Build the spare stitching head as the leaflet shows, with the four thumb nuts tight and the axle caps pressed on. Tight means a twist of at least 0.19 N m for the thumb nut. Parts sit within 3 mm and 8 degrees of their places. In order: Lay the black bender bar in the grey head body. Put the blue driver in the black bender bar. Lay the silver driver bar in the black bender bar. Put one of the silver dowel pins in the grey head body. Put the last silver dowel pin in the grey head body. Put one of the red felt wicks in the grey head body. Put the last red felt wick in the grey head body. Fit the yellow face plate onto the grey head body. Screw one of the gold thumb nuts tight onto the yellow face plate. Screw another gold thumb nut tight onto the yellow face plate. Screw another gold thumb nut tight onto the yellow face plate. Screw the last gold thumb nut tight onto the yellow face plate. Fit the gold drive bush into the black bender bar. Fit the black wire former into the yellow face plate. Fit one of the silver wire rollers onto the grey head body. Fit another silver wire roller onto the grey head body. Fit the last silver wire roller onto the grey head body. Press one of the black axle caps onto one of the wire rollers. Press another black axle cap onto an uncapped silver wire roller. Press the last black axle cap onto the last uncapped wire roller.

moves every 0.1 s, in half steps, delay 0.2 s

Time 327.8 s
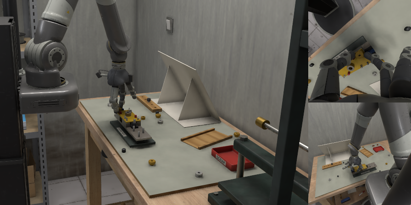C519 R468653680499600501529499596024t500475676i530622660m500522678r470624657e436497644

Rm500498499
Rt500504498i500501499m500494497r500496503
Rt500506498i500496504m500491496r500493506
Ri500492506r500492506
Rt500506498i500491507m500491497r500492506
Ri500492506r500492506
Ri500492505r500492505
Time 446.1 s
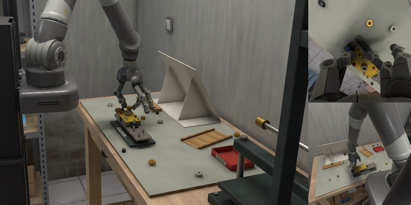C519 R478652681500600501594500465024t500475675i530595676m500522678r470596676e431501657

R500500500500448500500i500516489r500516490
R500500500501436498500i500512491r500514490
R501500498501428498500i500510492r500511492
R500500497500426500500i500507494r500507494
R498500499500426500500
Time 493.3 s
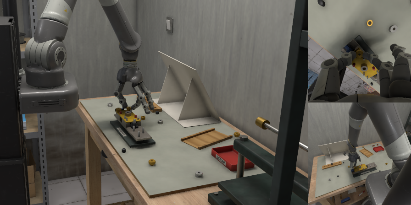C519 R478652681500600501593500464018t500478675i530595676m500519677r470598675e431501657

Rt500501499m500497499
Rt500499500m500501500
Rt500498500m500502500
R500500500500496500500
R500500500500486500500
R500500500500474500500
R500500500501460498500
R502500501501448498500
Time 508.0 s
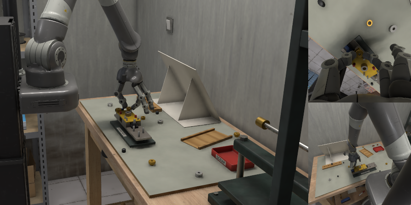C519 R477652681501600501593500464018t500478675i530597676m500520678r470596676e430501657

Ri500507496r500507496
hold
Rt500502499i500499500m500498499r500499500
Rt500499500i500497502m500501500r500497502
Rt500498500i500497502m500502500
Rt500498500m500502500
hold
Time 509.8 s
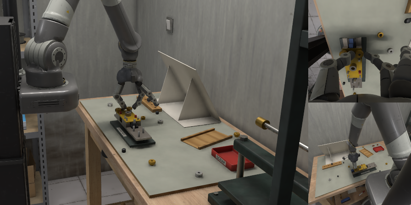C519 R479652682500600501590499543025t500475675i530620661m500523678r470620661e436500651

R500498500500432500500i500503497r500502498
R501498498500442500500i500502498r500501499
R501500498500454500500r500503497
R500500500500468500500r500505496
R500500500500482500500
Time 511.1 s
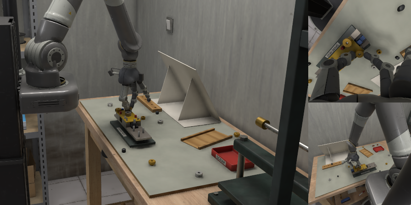C519 R479652684499600501542499591023t500476676i530625657m500522678r470625656e441500647

Rt500509497i500493506m500486495r500493506
R500500500500504500500t500510497i500493506m500485495r500493506
R498500499500514500500i500492506r500492506
R498500499500526500500i500492506r500492506
R500500500500540500500i500492506m500487495r500492506
R500502500500554500500t500507498i500492505m500488496r500492505
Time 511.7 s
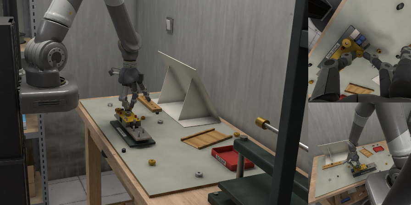C519 R479652684499600501549499587018t500478676i530616664m500520678r470616665e440500647

R500502500500564500500t500506498i500492505m500490497r500492505
R500502500500572500500i500492505m500491497r500494504
R500502500500574500500i500492504r500493504
R500502500500574500500t500504499i500497502m500494498r500498501
R499504502500574500500i500500499r500502499
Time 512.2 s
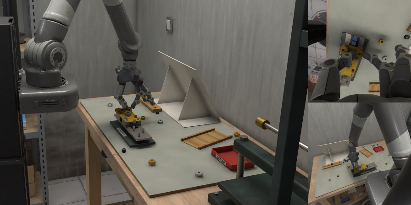C519 R479652682500600501589499546017t500478675i530604672m500519677r470605672e436500651

R499504502500572500500r500502498e480506522
R500504500500566500500i500502498r500502498e480506522
R500504500500556500500i500503498r500502498e486504517
R500504500500540500500i500504498r500502499e490504513
R501504498500526500500
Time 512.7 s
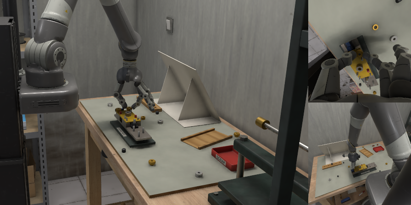C519 R478652681501600501598500481017t500479675i530603672m500519677r470604672e431501656

R500504497500514500500m500495499r500501500
hold
hold
R500500500
hold
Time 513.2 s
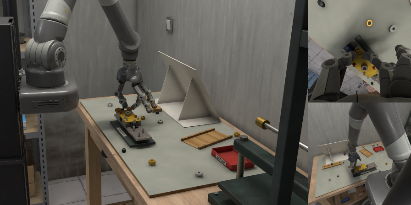C519 R477652681501600501593500464017t500479675i530606670m500519677r470607671e430501657

hold
hold
R500500500
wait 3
Rr500501499
Rt500501500m500498500
Rt500499500m500501500r500500501
Rt500498500m500502500
Rt500497500m500503500r500499501
hold
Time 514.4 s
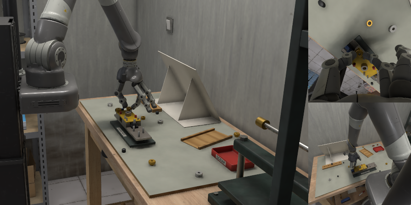C519 R477651681501600501593500464018t500478676i530606670m500520678r470608670e430501656

Rt500498500
Rt500498500i500505497r500505496
Ri500512492m500501500r500509493
R500502500500490500500i500513491r500511492
R501504498500478500500t500499500i500512491r500512490
R501502498500464500500r500509493
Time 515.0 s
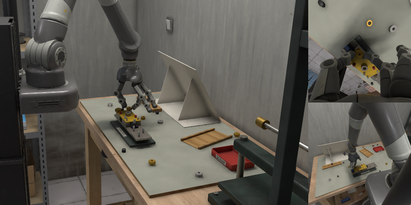C519 R477651681501600501594500465024t500475676i530614665m500523678r470612667e430501656

R500500500500452500500i500505496r500506495
R500500500500440500500
R500500500500430500500r500501499
R501500498500426500500r500501499
R500500497500426500500r500501499
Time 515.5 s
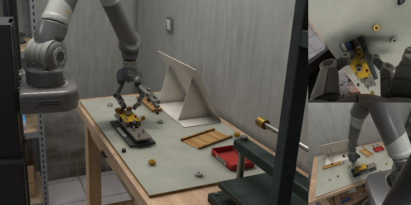C519 R479652682500600501599499510025t500474676i530625657m500523678r470623658e434500653

R498500499500428500500
R500500500500428500500
R500500500500434500500
R500500500500442500500
R500500500500454500500
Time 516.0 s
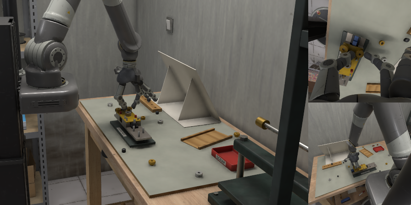C519 R479652683500600501573499569025t500474676i530625657m500523678r470624657e438500649

R502500501500470500500
R500500500500484500500
hold
hold
Rt500502500m500498500
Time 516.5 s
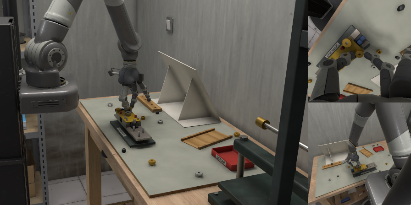C519 R479652684500600501541499591026t500474676i530625657m500523678r470624657e441500647

Rt500501500
Rt500504499i500498502m500493498r500496503
Rt500508498i500494505m500488496r500493506
Rt500509497i500491508m500486495r500492506
Ri500492507r500492506
Rt500508497i500492506m500486495r500492506
R500500500500508500500i500492505r500492505
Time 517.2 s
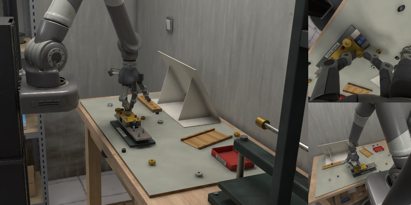C519 R479652684500600501541499591019t500478675i530618663m500520677r470617663e441500647

R500500500500520500500r500492505
R500500500500536500500i500499500r500492505
R500500500500550500500r500492505
R500500500502562501500r500492504
R500500500502570501500r500492504
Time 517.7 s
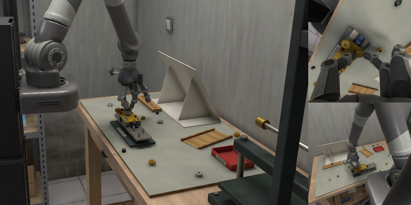C519 R480652683500600501559499580018t500478675i530603673m500520677r470605671e439500648

R500502497500574500500t500507498m500489496r500494503
R498502499500574500500t500503500i500508495m500496499r500499501
R497504500500574500500t500502500i500511493r500506497
R500504500499574502500i500511492r500510495e479506527
R500504500499568502500i500508494r500509495
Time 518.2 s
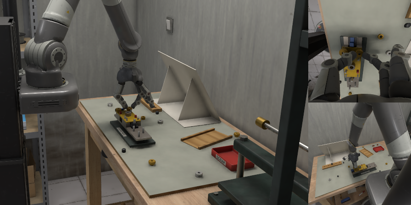C519 R479651682500600502597499525015t500479675i530605672m500518676r470597675e435500652

R500506500500560500500r500507496
R500506497500548500500
R498504496500534500500i500506495r500503498
R498504499500518500500
hold
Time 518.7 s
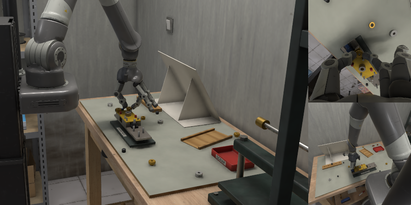C519 R478652681501600502596500472016t500479675i530610669m500518677r470608669e431501656

hold
R500500500
hold
hold
Rt500503499r500501500
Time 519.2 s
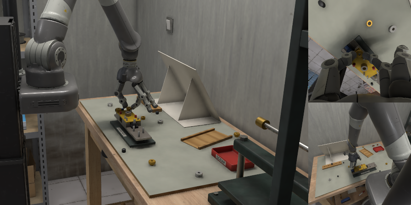C519 R478651681501600502593500464016t500479675i530611668m500518677r470611668e430501656

R500500500
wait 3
Ri500505496
Rt500501500i500502499m500499500
Rt500499500i500501500m500501500
Rt500498500m500502500
Rt500498500m500502500
Rt500498500
hold
R500502500500490500500
R498504499500478500500
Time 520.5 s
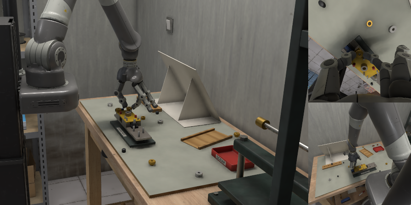C519 R478651681501600501593500464020t500477675i530610669m500520677r470611668e430501656

R498504499500462500500
R500502500500450500500
R500500500500438500500
R501500498500430500500
R501500498500428500500
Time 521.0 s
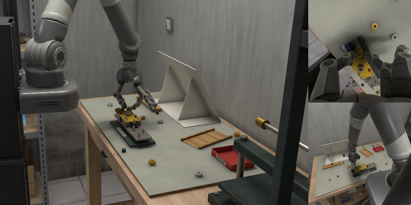C519 R478652682500600501600500498022t500476675i530610669m500521677r470611668e433500654

R500500500500426500500t500501500
R500500500500426500500
R500500500500428500500
R500500500500436500500
R500500500501444498500
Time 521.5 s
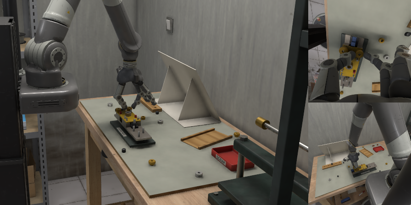C519 R479652683500600501577499564022t500476675i530610669m500521677r470611668e439500649

R500500500501456498500
R501500498500470500500t500501499m500499499
R501500498499484502500
hold
hold
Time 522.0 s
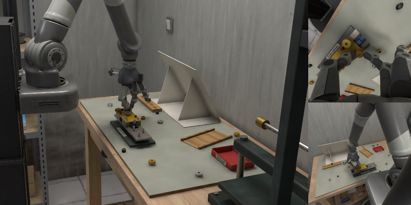C519 R480652684499600501542499591021t500477675i530610669m500522677r470611668e441500647

Rt500498501i500512491m500501501r500514489
Rt500502500i500513489m500496499r500511491
Rt500505499i500506495m500490497r500502498
Rt500507498i500495504m500488496r500493506
R500500500500502500500i500492506r500492506
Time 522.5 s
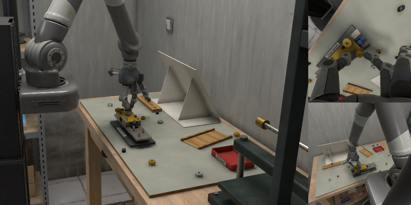C519 R480652684499600501542499591021t500477675i530620661m500521677r470620661e441500647

R500500500500510500500t500507498i500492506m500488497r500492506
R498500499500522500500i500492505r500492505
R498500499500538500500t500508498i500492505r500492505
R498500499500550500500i500492505m500488496r500492505
R500502500500562500500t500505499i500493504m500492497r500493504
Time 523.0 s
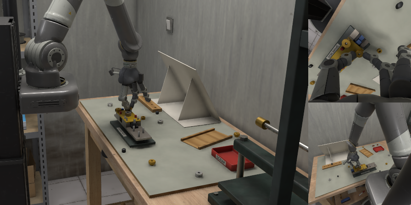C519 R480652684499600501549499587018t500478675i530611668m500519677r470610669e440500647

R500502500500572500500t500502500i500498501m500496499r500498501
R500504500500574500500i500502499r500502498
R500504500500574500500i500505497r500506496
R500504500500576500500i500505497r500506496
R500504500500574500500e479506524
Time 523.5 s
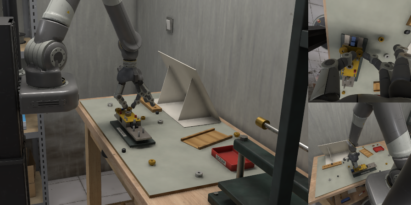C519 R479652682500600502593499537016t500479675i530604672m500518677r470603672e435500651

R500504500500568500500i500503498r500503498
R500504500500558500500
R500504500500544500500
R500504500500532500500
R498504499500518500500
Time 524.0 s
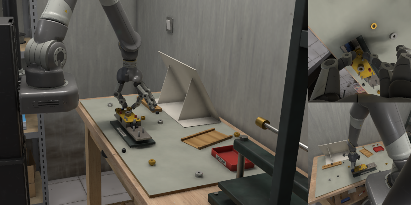C519 R478652681501600501597500475017t500478675i530609669m500519677r470609669e431501656

R500504500
hold
hold
R500500500
hold
Rt500504499m500495499r500501500
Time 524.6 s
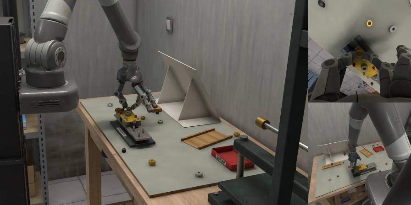C519 R478652681501600501593500464017t500479675i530609669m500519677r470609668e430501656

hold
R500500500
Rm500494498
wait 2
Rm500496499
Rt500501500m500499500
Rt500499500m500501500
Rt500498500m500502500
Rt500496500m500503500
Rm500503500
hold
Rt500498500i500506496m500502500r500505496
R500500500500498500500i500510493r500510493
R500502500500488500500i500511491r500511491
R500504497500476500500t500499500i500508493m500501500r500508493
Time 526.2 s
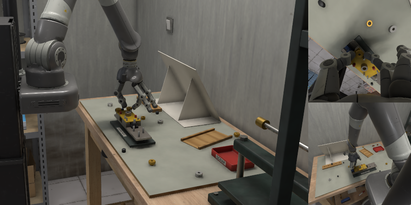C519 R478651681501600501593500464025t500475675i530613667m500523678r470612667e430501656

R500502497500462500500i500506495r500504496
R500500500500448500500r500505496
R500500500500434500500
R500500500500426500500r500505496
R500500500500424500500r500504496
